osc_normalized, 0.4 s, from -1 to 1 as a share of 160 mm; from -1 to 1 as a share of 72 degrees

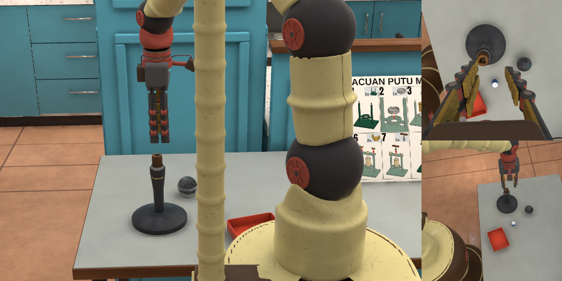R 490 311 243, 1 0 -100, 100 0 1, 44. Camera -925 199 855, 91 -1 -41, -1 -100 0

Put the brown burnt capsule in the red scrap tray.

[-0.083, 0.046, -0.244, 0.000, -0.002, 0.000, 0.34]
